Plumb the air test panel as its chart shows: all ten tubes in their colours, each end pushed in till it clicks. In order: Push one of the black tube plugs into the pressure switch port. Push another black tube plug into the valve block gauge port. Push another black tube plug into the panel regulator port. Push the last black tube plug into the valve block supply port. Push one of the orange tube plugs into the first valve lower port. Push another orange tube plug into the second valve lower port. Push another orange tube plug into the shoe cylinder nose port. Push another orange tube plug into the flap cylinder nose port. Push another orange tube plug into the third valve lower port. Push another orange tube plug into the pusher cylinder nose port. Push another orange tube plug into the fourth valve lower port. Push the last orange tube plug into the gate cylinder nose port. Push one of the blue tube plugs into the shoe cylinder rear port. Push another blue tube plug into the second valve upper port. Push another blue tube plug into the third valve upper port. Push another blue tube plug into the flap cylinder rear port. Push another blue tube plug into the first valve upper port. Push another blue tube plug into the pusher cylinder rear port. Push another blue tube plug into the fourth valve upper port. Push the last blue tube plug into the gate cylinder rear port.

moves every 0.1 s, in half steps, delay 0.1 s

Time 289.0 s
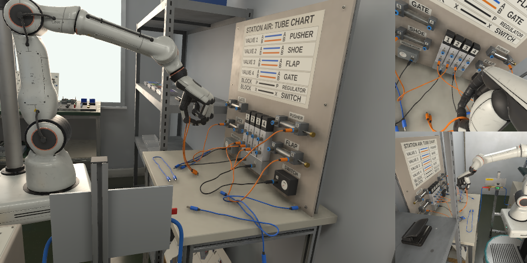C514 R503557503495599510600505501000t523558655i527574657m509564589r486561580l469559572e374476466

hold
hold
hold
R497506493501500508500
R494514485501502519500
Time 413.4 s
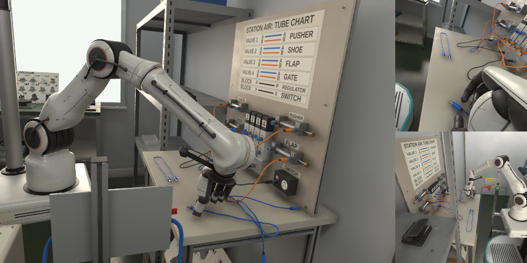C514 R508609444473596504516500599016t525540655i524593657m509562605r486557594l470556585e441500444

R493502509t500503500i500497500m500501500r499500500l500499500
R495502508t500503499i500497499l500500499
R495502508t501508497i502492497m500500496r500501497l500501497
R495502510t500498500i500499500m500500501r500500501l501500500
R495504508t500502499i500495499m500500499r500500499l501500499
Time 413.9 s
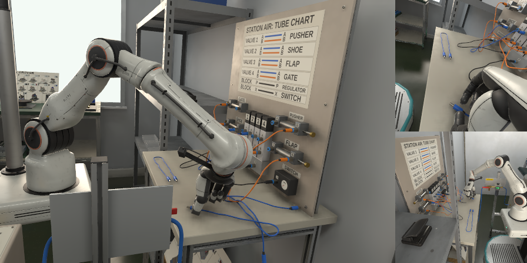C514 R507610446473596504516500599005t525548653i526586655m509562603r486557592l470556583e441500445

R495506504t499497502i499503502m500500503r500500502l500499502
R498508501l500500501
R498508501
R498508501
R497508499
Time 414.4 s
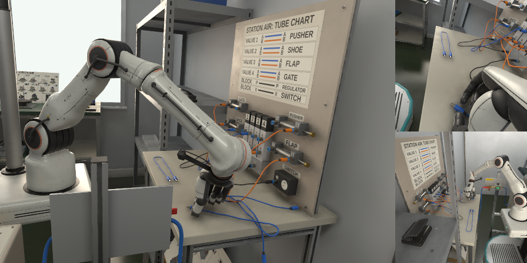C514 R507612447473596504516500599009t524545654i525589657m509562606r486557594l470556584e441500445

R497508499
R498498501
Rt500499501
hold
hold
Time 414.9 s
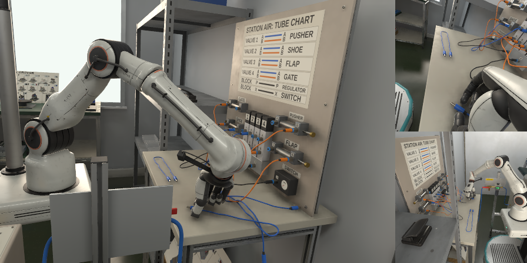C514 R507612447473596504516500599009t524545655i525589656m509562606r486557594l470556584e441500445

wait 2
Rt500504500i500496500
Rt500505500i500495500
R498500501i501495500
Rt500503500i501495500
R497500499i501495500
Rt500502500i500495500
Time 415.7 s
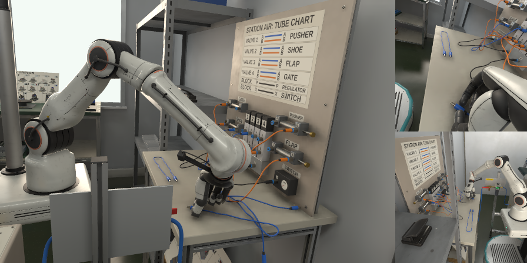C514 R507613447473596504516500599000t525550654i526582657m509562606r486557594l470556584e441500445

Rt500503500i500495500
R498502501t500500499i500499499
Rt501506497i501494496m500500497r500500497l501500497
R498500501t501512494i502489493m500499495r500500496
Rt501513494i502487493r500500496l501501496
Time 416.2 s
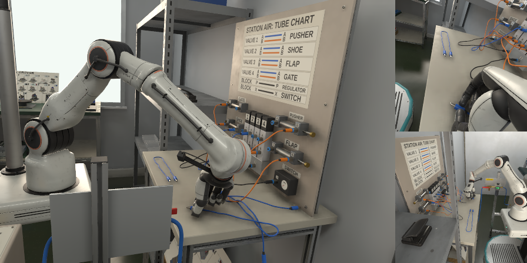C514 R507613447473596504516500599000t525552653i526578655m509561603r486557591l470556582e441500444

Rt502514494i503487493m500500495r500500496l501501496
Rt502511496i502490495m500500495r500500496
Rt501506498i501494498m500500496r500501496l500501497
Rt501505498i500495498m500500496r500501496l500501497
R496496501m500500496r500501496l500501497
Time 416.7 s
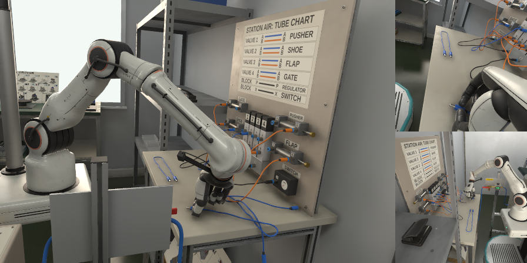C514 R507613447473596504516500599000t524553654i526578656m509561595r486558585l470558577e441500445

R498488501m500500496r500501496l500501497
R498476501m500501496l500501497
R498460501500502500500r499501497
R494448502500506500500
R491436504499512503500m500502499r499502499l500501499
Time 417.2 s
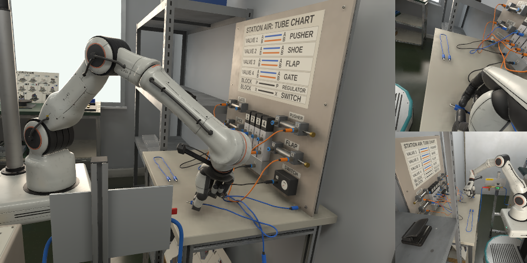C514 R507605447473596505518500598000t524552654i526578656m509562590r486559580l469559573e438497446

R487422505499516503500
R483408506499522503500t502507497i501493497r500502499
R479396508499528503500t502509496i501492496
R477396507499528503500t502510496i502490495
R474396506499526503500t502512495i502489494
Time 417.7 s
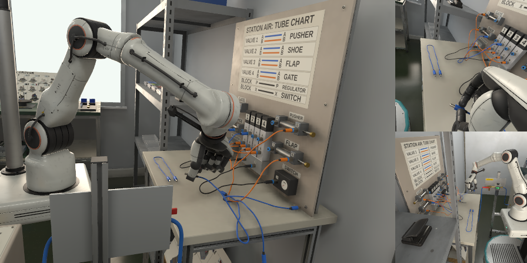C514 R502580448473596509539502592000t524553654i526578656m509564589r486561579l469560572e422486451

R475394507499524503500t502513494i502488493
R478394509499522503500t502514493i503487492
R479396508498522501500t502515493i503485492
R479394506500524500500
R477394507500526500500
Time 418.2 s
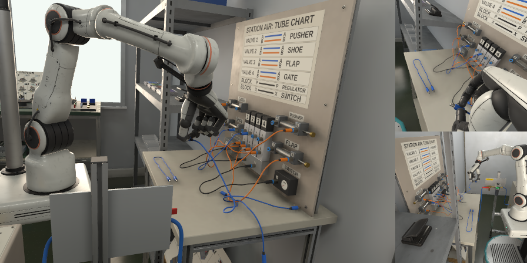C514 R497550450475596514559504580000t524553654i526578656m509564589r486561579l469560572e405478458

R475398507500526500500
R464402505502524499500
R451406501501524497500
R440410499499528498500
R432414500500530500500
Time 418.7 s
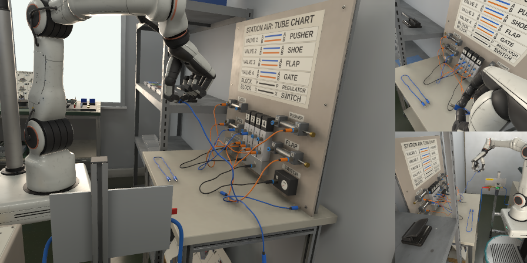C514 R486524451482596520578502563000t524553654i526578657m509564589r486561579l469560572e387475467

R427418500500532500500
R430426501500532500500
R436436501500528500500
R446450499502520499500
R454464496500514500500
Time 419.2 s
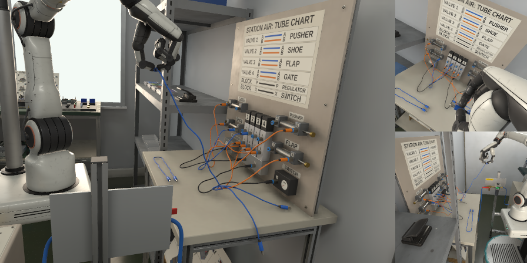C514 R469505451491596525592499539000t524553654i526578657m509564589r486561579l469560572e370477480

R464476496501508502500
R477486496
R488494496499500503500
Rt503514493i503486492
R500500500t502509496i502490495m500500499
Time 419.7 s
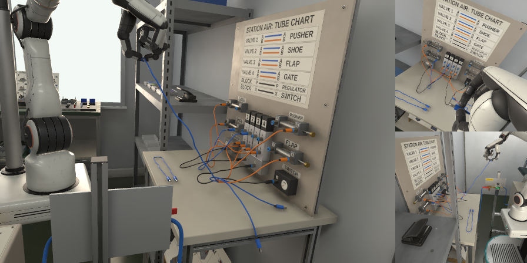C514 R463501451492596525594499534000t525553654i527578657m509564589r486561579l469560572e368478484

Rt501506497i501493496
Ri500494497
hold
hold
R501500497
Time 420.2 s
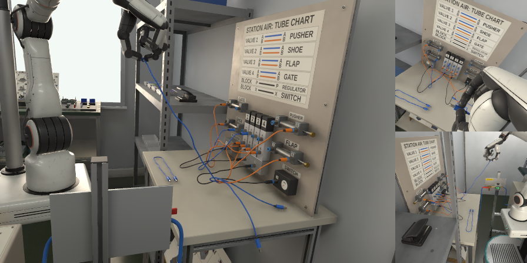C514 R463501451491596525594500535000t525553654i526578657m509564588r486561579l469560572e368478484

hold
R502500499
hold
R500500500
hold
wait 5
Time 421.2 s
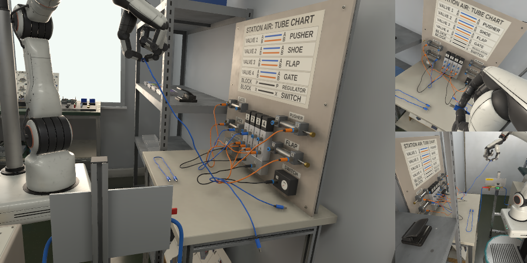C514 R463501450491596525594500535000t524553654i526578657m509564588r486561579l469560572e368477483

hold
hold
hold
hold
hold
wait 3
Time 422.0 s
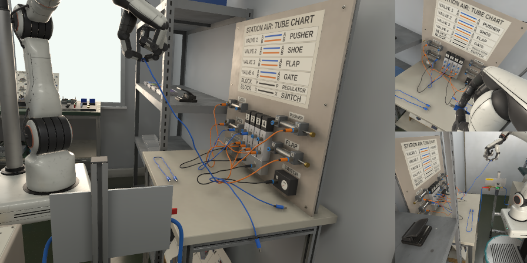C514 R463501450491596525594500535000t524553654i526578657m509564588r486561579l469560572e368477483

R506506500501502502500
R513514499502506506500
R521526498502510510500
R529534497502512512500
R538544498503516514500t501508497i501493496m500500501
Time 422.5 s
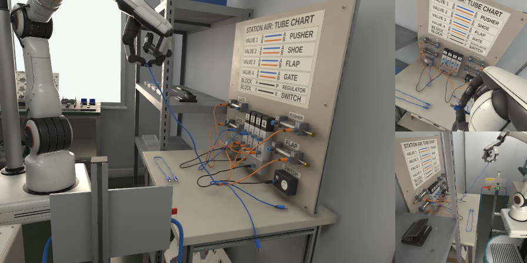C514 R467507450486595527596506529000t524553654i526578657m509564588r486561579l469560572e369477481

R546556497502520516500t502509496i502491495
R557568498501526519500t502511495i502490494
R563578497500530522500t502512494i502488493
R565584497500530522500t502514493i502487492
R562588495499532520500t502515492i503486491
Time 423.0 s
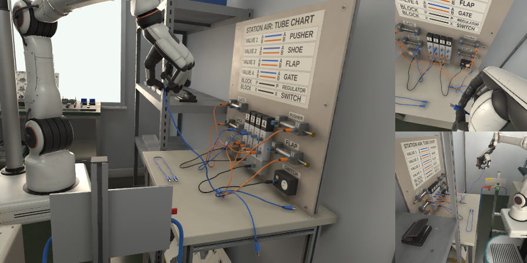C514 R482526450473590533596527506000t525553654i526578657m509564589r486561579l469560572e378475472

R561586496499532520500i503486492
R561582502498532518500
R564576516500536517500
R564562533502536516500
R565544552501534513500
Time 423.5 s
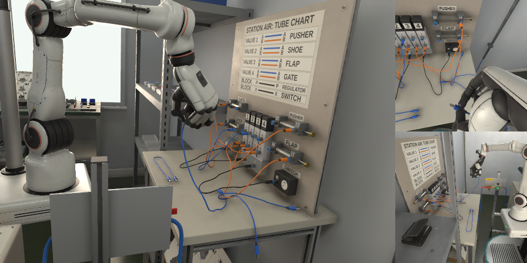C514 R499547453466583544586547477000t525553654i527578657m509564589r486561579l469560572e393475465

R564532568502534510500
R563520576503534507500
R562518577505534507500
R562518579505532507500
R561522575505532507500
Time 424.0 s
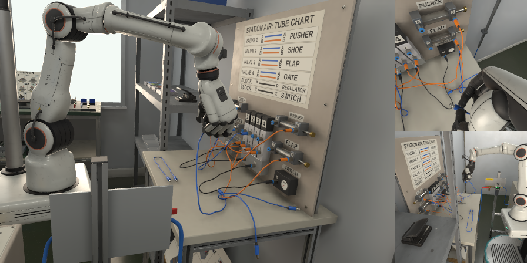C514 R515554472472579554571555456000t525553654i527578657m509564589r486561579l469560572e403477465

R562524577504534505500
R558524579504534505500
R554522580504536505500
R552520581504540505500
R549516584506540504500
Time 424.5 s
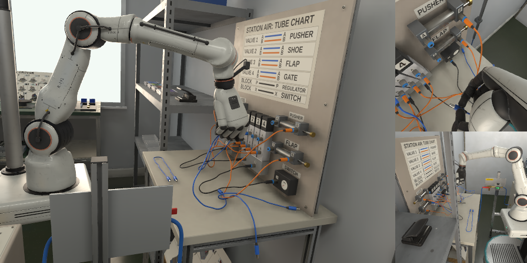C514 R532561494485576563549561438000t525553654i527577656m509564589r486561579l469560572e416481469

R547516583505538502500
R543516573504534500500
R539518558503526501500
R535518540502516499500
R526518524504508499500
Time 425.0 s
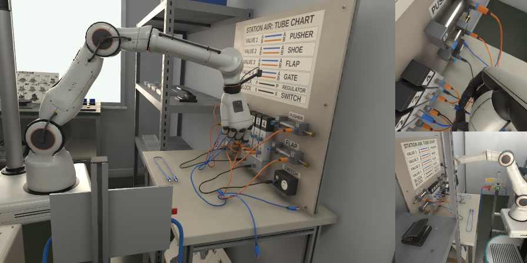C514 R546567515504575567526564427000t525553654i527578657m509564589r486561579l469560572e429487477

R518514513
R511510506502502499500
R505502502t502513494i502488493
Rt502509496i501492495m500500499
Rt501507497i500494497
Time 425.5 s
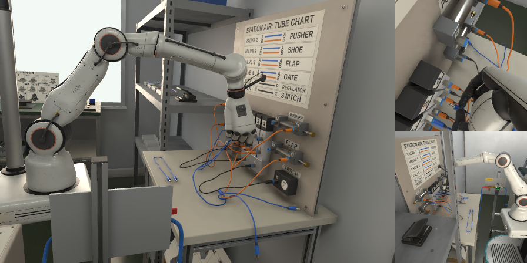C514 R550569517505574567524565428000t525553654i527578657m509564589r486561579l469560572e432490478

R497498499499500498500i501494497
hold
hold
hold
hold
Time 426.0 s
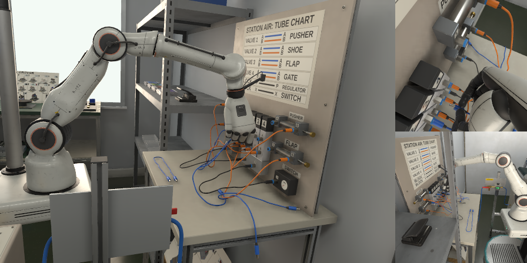C514 R550569517506574567525564427000t525553654i526578657m509564588r486561579l469560572e432489478

hold
R497496499
hold
hold
R497498499
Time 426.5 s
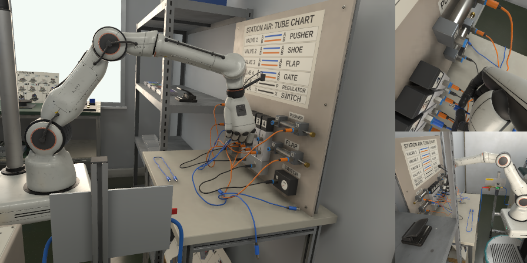C514 R550569517506574567525564427000t525553654i526578657m509564588r486561579l469560572e431489478

hold
hold
R503498503501500502500t501508496i501492496m500500501
R509500507500500504500
R512502508498498505500
R511500506500498504500t502511495i502490495
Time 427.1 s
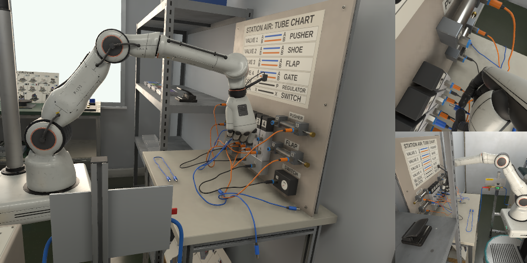C514 R551569518504574567523564427000t525553654i526578657m509564589r486561579l469560572e434491478

R506498504t502512494i502488493
Rt503514493i503487492
Ri502488493
Rt502509496i502492496m500501499
Rt501508496
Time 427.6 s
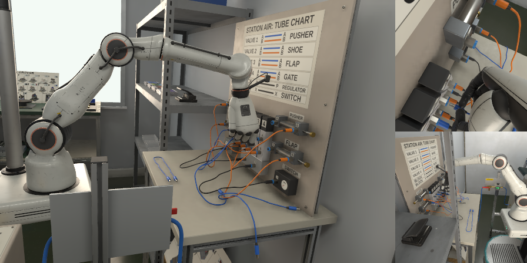C514 R552569519502574567523565427000t525553654i526578657m509564589r486561579l469560572e437493479

R502496499
R504496499m500499500
R506498500
R504498500
R503498501
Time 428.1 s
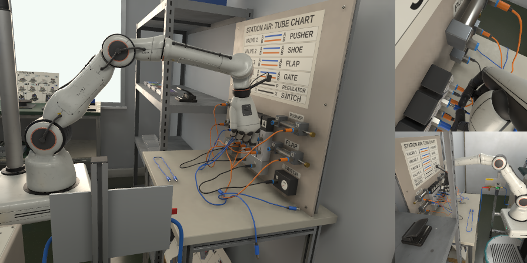C514 R554569519502574567523565427000t525553654i527578657m509564588r486561579l469560572e438494479

R503498501
hold
hold
Rt502510495i501490495
Rt502512494i501488493
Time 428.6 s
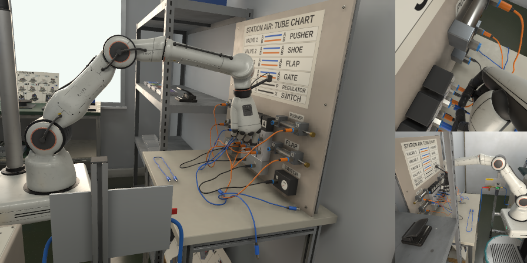C514 R554569519502574567523565427000t525553654i527578657m509564588r486561579l469560572e438494479

R500498500i502489494
R503498501t502509496i502492496
R506496504i502491495
R509496507t502511495i501489494
R510496509t503513494i502487493
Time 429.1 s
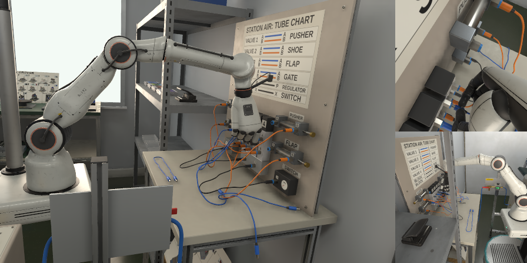C514 R556569519502574567523565427000t524553654i526578657m509564588r486561579l469560572e440496480

R511496506t503515493i503486492
R511496506t504517491i504484490
R514496508t505518490i504482489
R516498509
Rt504518491
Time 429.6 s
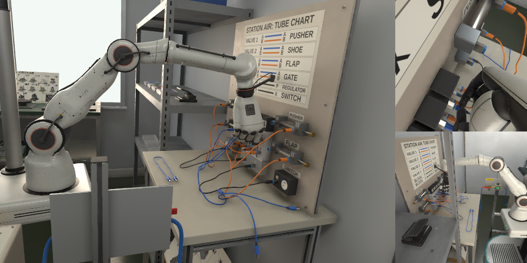C514 R557569520503574567522565427000t523554654i526578657m509564588r486561579l469560572e441497480

hold
hold
hold
hold
R503496503
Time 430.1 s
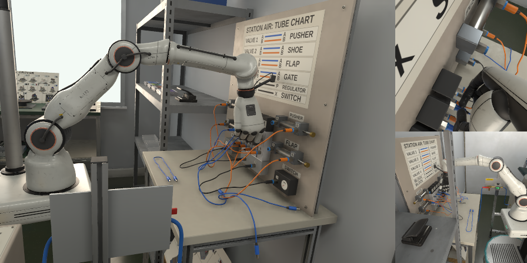C514 R558569520503574567522565427000t522554654i526578657m509564588r486561579l469560572e442498480

R499496503
R494496500
R491498499
hold
R493498498
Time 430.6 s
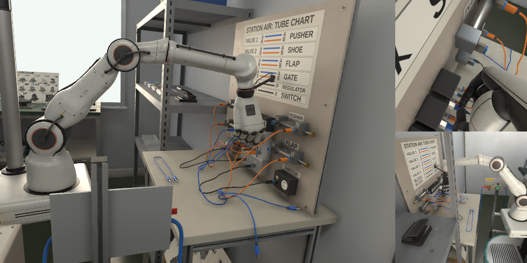C514 R557569520503574567523565427000t524554654i526578657m509564588r486561579l469560572e441496480

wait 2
R496498500t502514493i503486492
Rt501505498i501495498
R496498501t500499500i500501500
R498498501t500499500
Rt500498500i499502500
